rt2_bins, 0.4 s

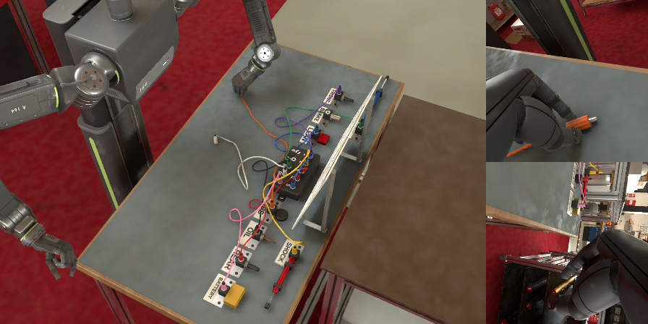R 156 -555 123, 44 -55 -71, 78 62 0, 12, tips 13 22 105, 13 57 105, 6 36 62, -8 34 56, -18 33 50. L 194 358 13, -17 11 -98, 55 84 0, 2, tips 11 -27 105, 13 -48 107, 5 -37 57, -8 -33 51, -17 -33 46. Base. Camera 900 -896 1381, -31 55 -78, 89 46 -3

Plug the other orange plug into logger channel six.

0 128 128 128 128 128 128 215 128 128 128 128 128 128 128 128 128 128 128 128 128 128 128 127 128 128 153 164 130 255 128 128 128 128 128 128 128 128 128 128 128 128 128 128 128 128 128 128
